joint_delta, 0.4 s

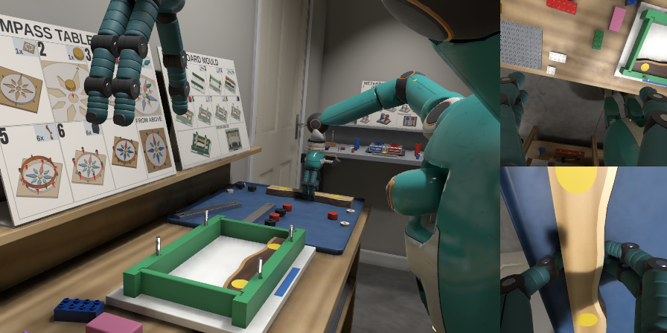R joints 52 109 -67 86 112 -63 -88, 349 -626 882, 0 0 -100, 22 98 0, 39, tips 0 -28 145, 12 30 146, -12 28 146. L joints 115 79 -66 83 -72 116 -54, 470 337 1199, 0 0 -100, 0 -100 0, 126, tips 0 75 145, 12 -74 147, -12 -74 147. Torso joints 458. Base. Camera 298 702 1218, 19 -96 -19, -98 -20 5

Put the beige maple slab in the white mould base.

R505506506501501488500485t500533485i500474492m500473490 L500501500500500500500500 B500500500
